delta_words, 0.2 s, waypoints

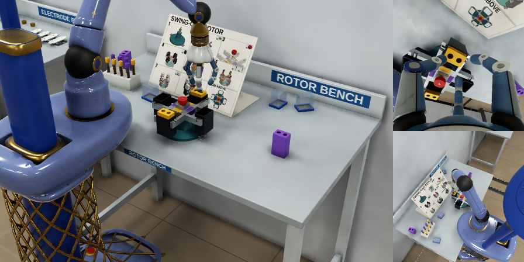R 10 794 1574, 1 100 0, 80 -1 -59, 53, tips 0 -34 146, 30 17 147, -30 18 146. Base. Camera 943, 0 53 85, 100 1 0

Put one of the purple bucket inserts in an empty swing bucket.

R right 33 up 8 near 29 tipaway 0 open 1t500500500i500500500m499501500 B500500500
